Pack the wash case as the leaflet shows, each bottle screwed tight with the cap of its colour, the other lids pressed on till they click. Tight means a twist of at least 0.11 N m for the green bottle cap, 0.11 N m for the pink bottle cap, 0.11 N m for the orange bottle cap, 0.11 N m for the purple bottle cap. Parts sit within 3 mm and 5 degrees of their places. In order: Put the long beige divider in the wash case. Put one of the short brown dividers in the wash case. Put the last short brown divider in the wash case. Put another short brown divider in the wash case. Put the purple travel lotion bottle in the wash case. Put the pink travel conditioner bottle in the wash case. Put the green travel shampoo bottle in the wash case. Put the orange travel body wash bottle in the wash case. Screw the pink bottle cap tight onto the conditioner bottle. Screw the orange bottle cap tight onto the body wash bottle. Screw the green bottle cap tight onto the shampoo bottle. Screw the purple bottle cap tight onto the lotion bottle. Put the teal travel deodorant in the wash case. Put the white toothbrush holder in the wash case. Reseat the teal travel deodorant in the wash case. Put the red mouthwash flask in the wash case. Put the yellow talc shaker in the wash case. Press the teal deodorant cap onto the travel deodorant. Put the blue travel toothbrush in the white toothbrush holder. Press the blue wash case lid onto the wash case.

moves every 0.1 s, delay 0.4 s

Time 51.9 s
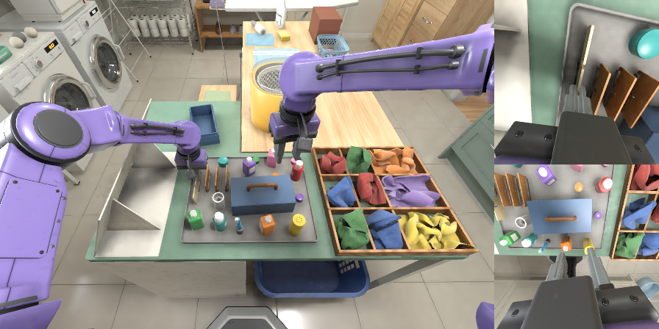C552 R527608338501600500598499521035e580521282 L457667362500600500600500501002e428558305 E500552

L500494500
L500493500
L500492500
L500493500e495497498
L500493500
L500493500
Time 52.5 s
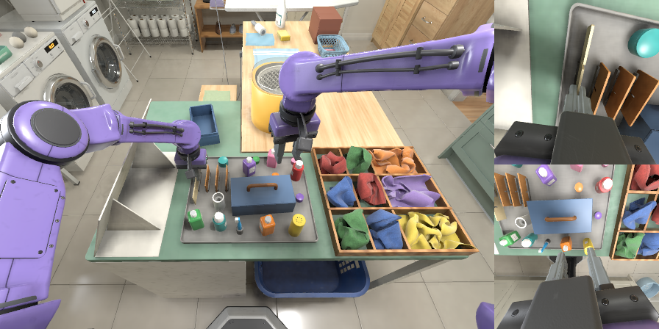C552 R527608338501600500598499521035e580521282 L457666362500600500600500501002e428558304 E500552

L500492500
L500492500
L500492500
L500492499
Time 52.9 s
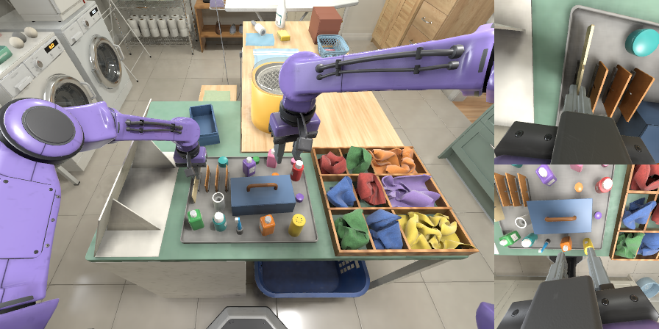C552 R527608338501600500598499521035e580521282 L457663362500600500600500501002e427556304 E500552

L500493500
L500493500
L500492500
L500492500
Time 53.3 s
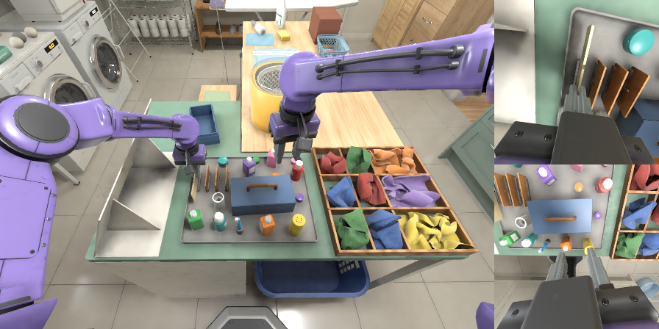C552 R527608338501600500598499521035e580521282 L457661362500600500600500500002e426555303 E500552

L500492500
L500493500
L501493500
L501493500
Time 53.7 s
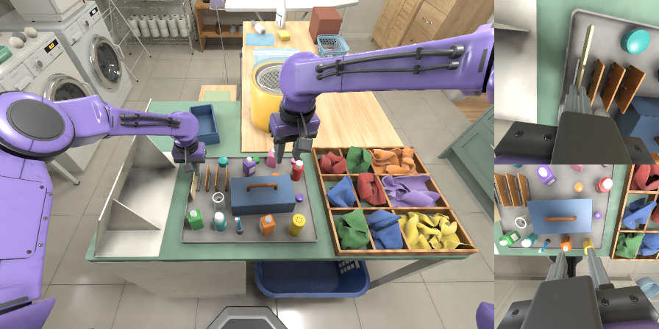C552 R527608338501600500598499521035e580521282 L457658362500600500600500501002e426553303 E500552

L501492500500499499500
L500492500
L500492500
L500493500
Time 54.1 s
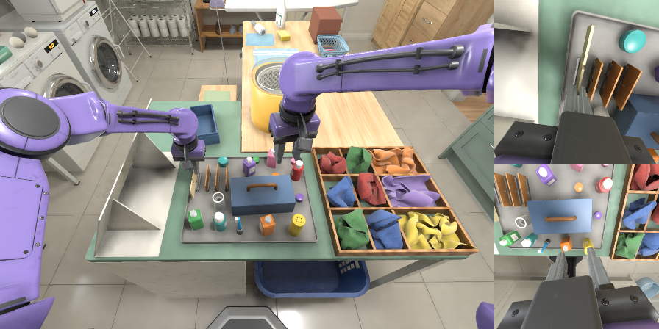C552 R527608338501600500598499521035e580521282 L457656362500600500600500501002e426552302 E500552

L500493500
L500493500
L500494500
hold
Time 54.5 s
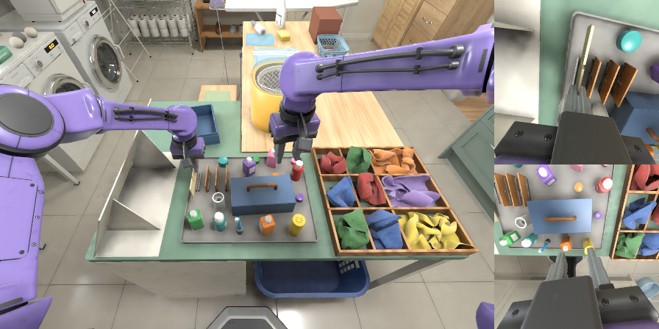C552 R527608338501600500598499521035e580521282 L457653362500600500600500501002e425550302 E500552

hold
hold
L500492500
L500484499
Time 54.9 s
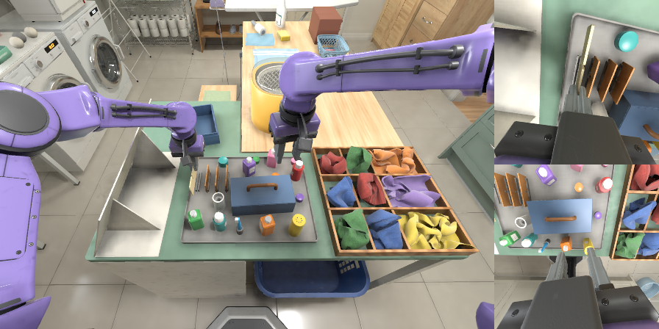C552 R527608338501600500598499521035e580521282 L457651362500600500600500501002e425549301 E500552

L500470497
L500460495500501501500e492478488
L499451493
L499447489
L497448482
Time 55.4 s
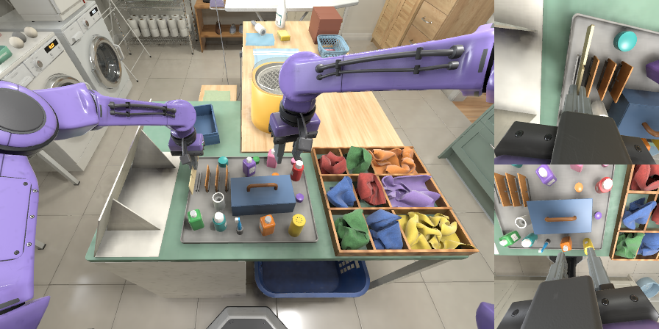C552 R527608338501600500598499521035e580521281 L457649362500600500600500501002e425547300 E500552

L495451475
L492455469
L490457465499501500500e479472467
L489459463e477475464
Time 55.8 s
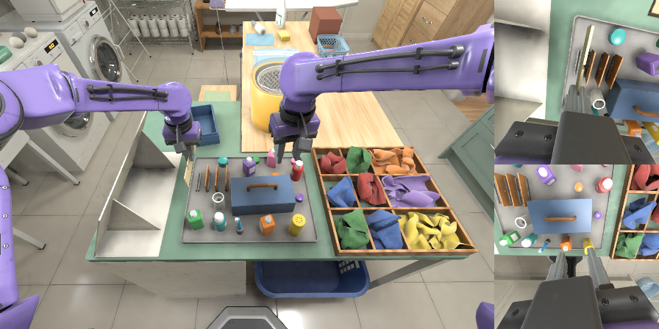C552 R527608338501600500598499521035e580521282 L457634360500600501600500501002e422538295 E500552

L489459461e478477462
L489459461e480479460
L489458462e482481460
L490460465e484485462
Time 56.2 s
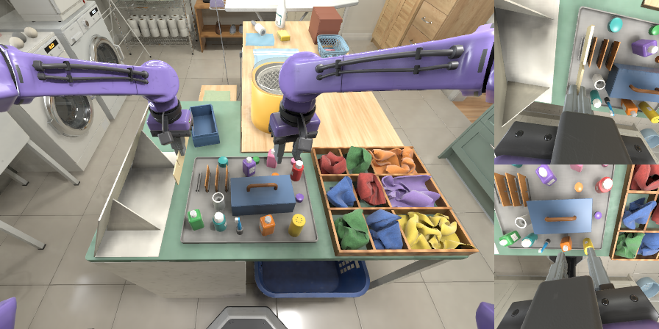C552 R527608338501600500598499521035e580521282 L455618351500600501600500500002e416527285 E500552

L491464468
L492471474
L494478480
L496487488499501500500
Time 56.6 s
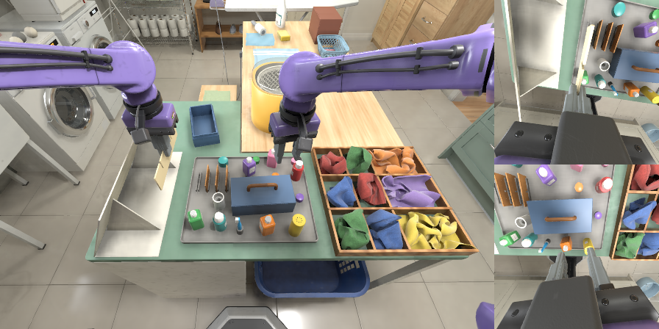C552 R527608338501600500598499521035e580521282 L451603338500600501600500500002e409519271 E500552

L498494495
hold
hold
hold
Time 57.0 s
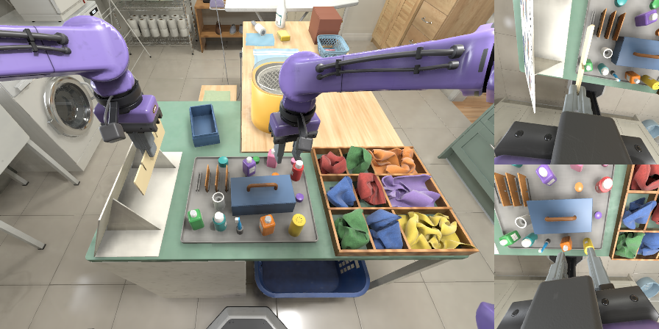C552 R527608338501600500598499521035e581521282 L448592329500600501600500500002e404516260 E500552

hold
B500500505
B500500519
R499500500 B500500537
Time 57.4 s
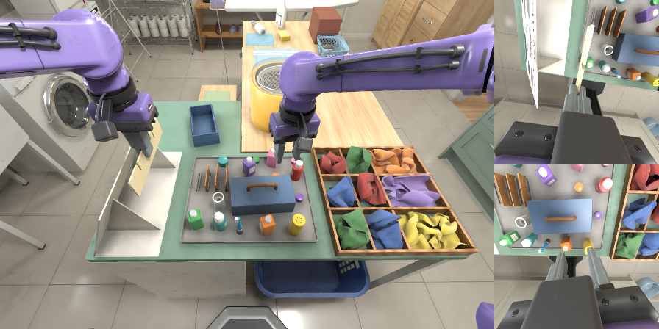C552 R527608338501600500598499521035e580521282 L448591327500600500600500499002e404515259 E500552

L498500499 B500500552
L496500499 B500500559
L497500499500499500500 B500500559
B500500549
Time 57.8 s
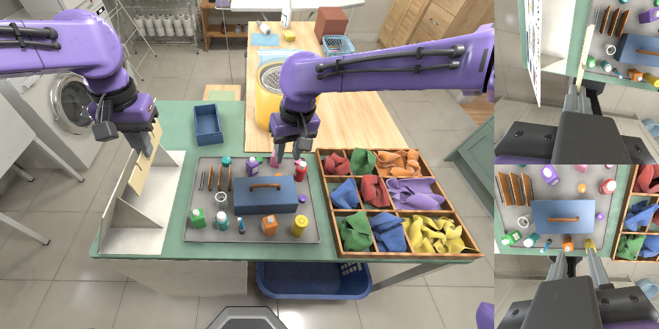C552 R527608338500600500598500521035e581521280 L447591327500600500600500499002e404515260 E500552

B500500533
L503499500
R503500500 L504499501
hold
